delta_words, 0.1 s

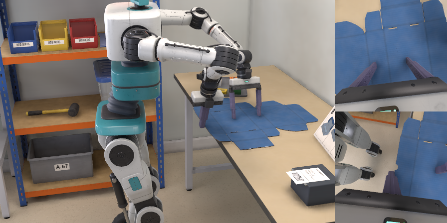R 131 841 1806, -12 96 25, 97 5 25, 0. L 337 840 1900, 6 97 -25, -98 0 -22, 108. Base. Camera 857, -1 40 92, 100 2 0

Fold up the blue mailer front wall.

R right 7 up 9 away 2 tipnear 7 ccw 1 tipright 3 L left 6 down 11 near 1 tipaway 0 open 1 B500500500
